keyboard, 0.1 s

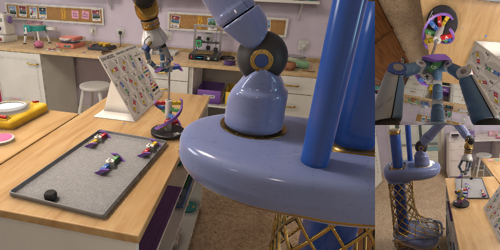R -82 244 1131, 22 94 24, -74 0 68, 6, tips 0 -21 146, 5 3 146, -5 3 146. Base. Camera 1270, 2 38 93, 100 -4 0

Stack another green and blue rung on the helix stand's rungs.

> f4 e1 z12
